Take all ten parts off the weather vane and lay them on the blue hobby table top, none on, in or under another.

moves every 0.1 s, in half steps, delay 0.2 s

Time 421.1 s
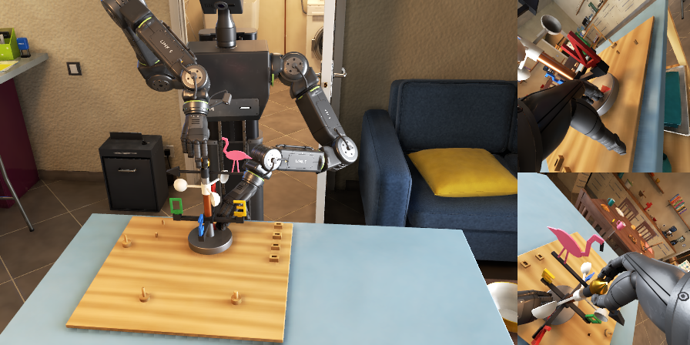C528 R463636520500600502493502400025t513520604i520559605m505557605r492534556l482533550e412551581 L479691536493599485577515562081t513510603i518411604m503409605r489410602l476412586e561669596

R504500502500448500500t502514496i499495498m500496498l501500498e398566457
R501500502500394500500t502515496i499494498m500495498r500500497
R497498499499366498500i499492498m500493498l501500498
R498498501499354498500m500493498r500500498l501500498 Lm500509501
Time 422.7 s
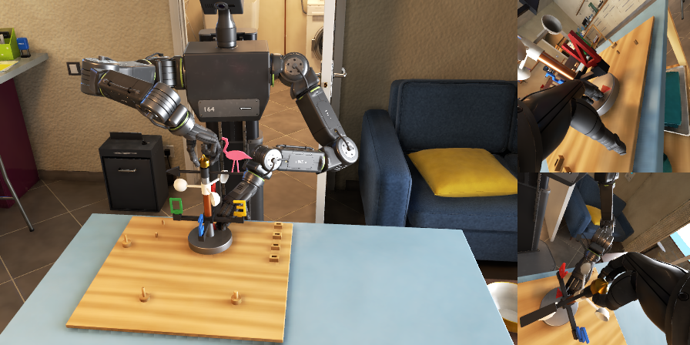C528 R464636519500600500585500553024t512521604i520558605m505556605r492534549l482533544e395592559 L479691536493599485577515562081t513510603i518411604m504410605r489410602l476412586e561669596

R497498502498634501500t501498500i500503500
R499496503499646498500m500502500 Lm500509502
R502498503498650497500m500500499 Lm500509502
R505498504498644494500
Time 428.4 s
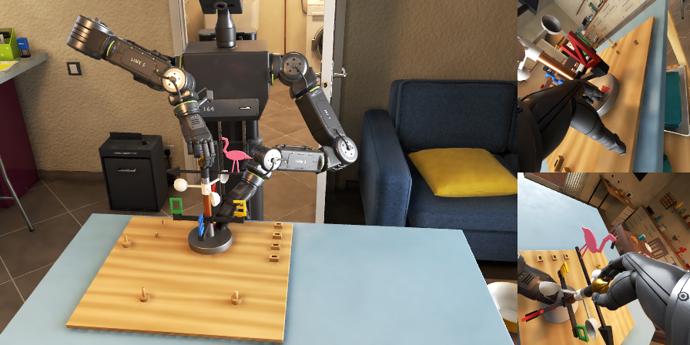C528 R464635520498600502559503420023t513522604i519558605m505558604r492534551l483533547e388569573 L479691536493599485577515562081t513510603i518411604m504410605r489410602l476412586e561669596

R500498500501348494500m500495498r500500498l500501498e519606449 Lm500509502
R500498500501348494500e554576448
R501498502503350493500e583546448
R502498503504368495500t499506499i500495499m500497499e596498461
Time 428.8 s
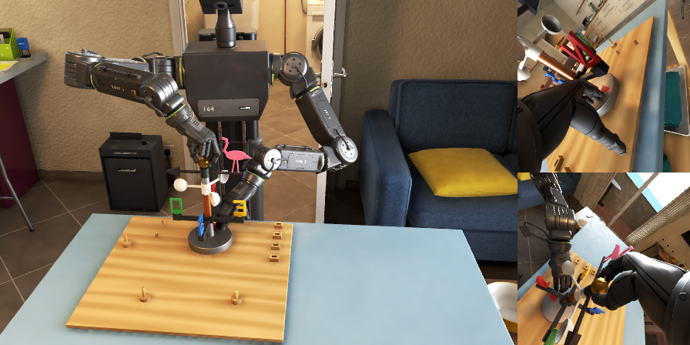C528 R464635520497600500599503489023t514523604i520558605m505558605r492534549l482533544e382589566 L479691536493599485577515562081t513510603i518411604m504410605r489410602l476412586e561669596

R502498503502406496500t500501500i500499500m500499500r500500501l500499501e583468477
R501496502501466497500t501499500i500501500m500501500e540450500
R498498501500540500500t501498500i500502500
R498498501498598501500t500498500i500503500m500502500
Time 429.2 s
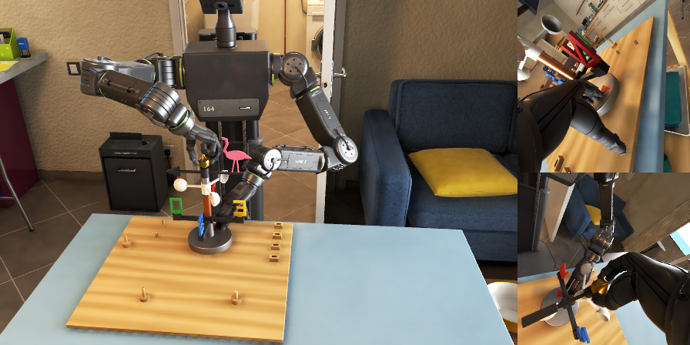C528 R464635520500600500585500553024t513522604i520558605m505558605r492534549l482533544e394592559 L479691536493599485577515562081t513510603i518411604m504410605r489410602l476412586e561669596

R497498502498632501500m500502500
R499498503499646498500t500499500i500501500
R502496503498650497500e474398567
R505496504497644495500
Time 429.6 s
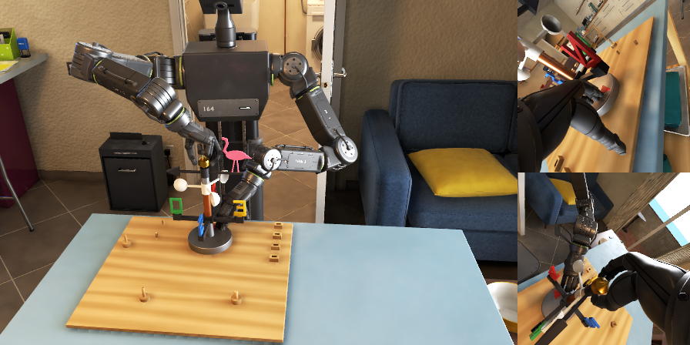C528 R463635520497600500600503506030t513519604i520562605m505561605r492534550l482533545e389584564 L479691536493599485577515562081t513510603i518411604m503410605r489410602l476412586e561669596

R505496504497632495500
R502496503497620495500t500499500r500500502l500500501e625350579 Lm500509503
R499496503498616497500t500498500r500500503e630384568
R497496502498618497500r500500503l500501503e614424547
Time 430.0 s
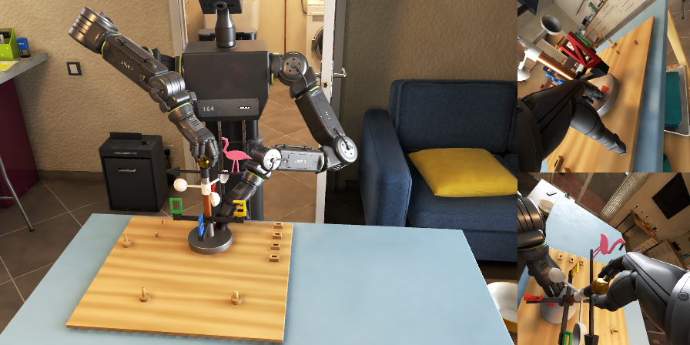C528 R464636520498600501576502434030t513519604i520561605m505561605r492534550l482533545e390565575 L479691536493599485577515562081t513510603i518411604m503410605r489410602l476412586e561669596

R497496499496624498500t499503500i500496500m500497500r500500505l500500505e589466519
R499496496494634499500i500495500m500496500e568498487
R501496497496632501500i500497500e553524463 Lm500510502
R502496499496600501500t500503501i500501500m500496501e535528463
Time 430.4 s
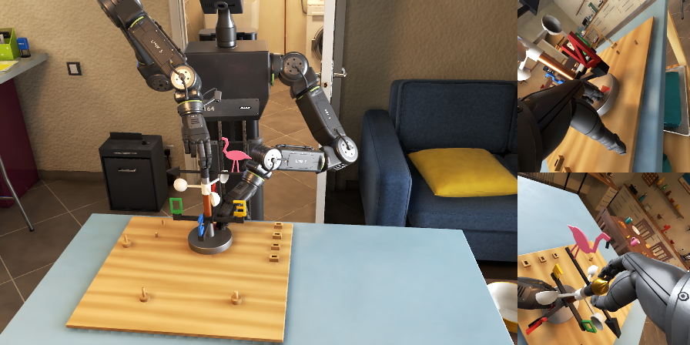C528 R463635520500600502520502402029t513519604i520560605m505560605r492533554l482533549e408550583 L479691536493599485577515562081t513510603i518411604m503410606r489410602l476412586e561669596

R501498502496548501500t501505499i499498499m500499500r500500499l501500499e499532465 Lm500510501
R501500502498474501500t502510498i499495499m500498499r500500498l501500498e426554460
R500500500500414500500t502514496i499492498m500496497r500500497e372574461
R497498499500376500500t502510497i500494499m500496498l501500498
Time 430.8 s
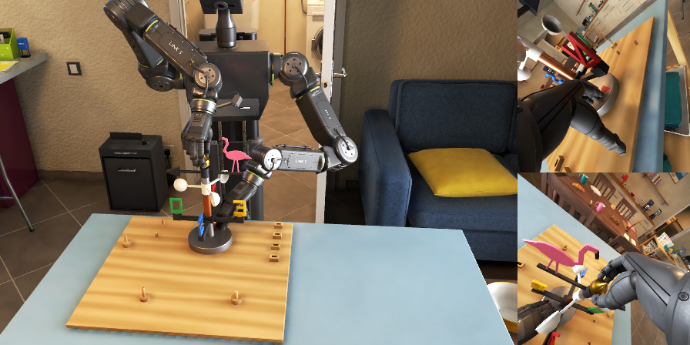C528 R464635520500600500472500404025t512521605i520558605m505557605r492533555l482533550e414554577 L479691536493599485577515562081t513510603i518411604m503410606r489410602l476412586e561669596

R497498499499358498500t501509498i500493499m500496499r500500497l500500498
R500498500499352498500t501510498m500496499
R503498501498350497500t500511497i499492498m500495498r500500498l500500498e401618476
R500498500498350497500t501513497i498491498m500494498r500500498l500500498
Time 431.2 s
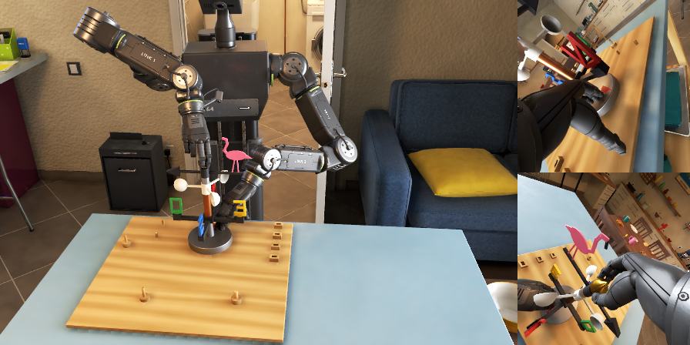C528 R463635520498600502536502407023t513522604i520558605m505557604r492533552l483533547e394565573 L479691536493599485577515562081t513510603i518411604m503411605r489410602l476412586e561669596

R500498500499350496500r500500498
R497496499499348496500i499491498r500500498l500501498
R500498500501348494500r500501498e544586447
R501498502502348496500t500512496 Lm500509502
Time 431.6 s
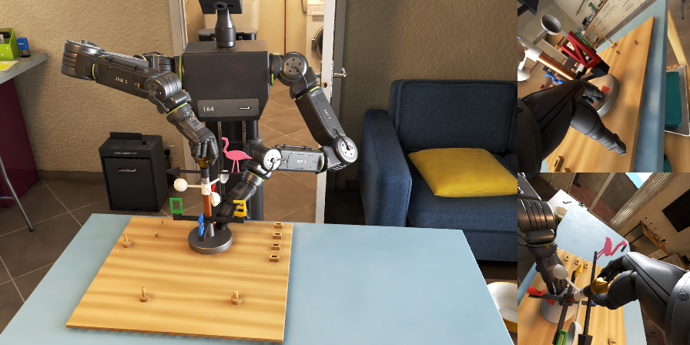C528 R464635520497600500593503463022t513523604i520558606m505557604r492533550l482533545e381583569 L479691536493599485577515562081t513510603i518411604m503411605r489410602l476412586e561669596

R501498504502360496500e596512454
R501498504502400496500e580488472
Rm500493498r499501499l500501499 Lm499509502
hold
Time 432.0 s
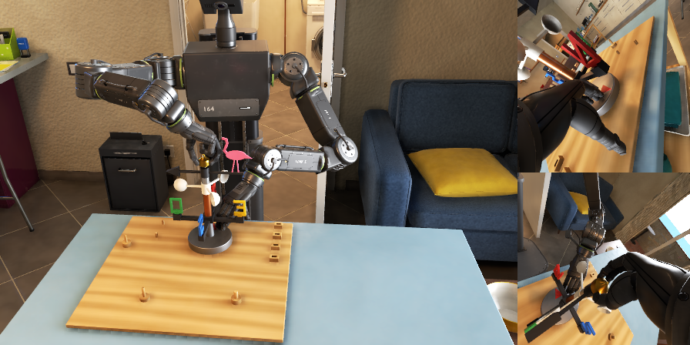C528 R464635520499600500591501540022t511523604i520558606m505557605r492534548l482534544e390595560 L479691536493599485577515562081t513510603i518411604m504410605r489410602l476412586e561669596

Rt502511498i499492498m500495499
Rt503513497m500494498r500501499
hold
hold
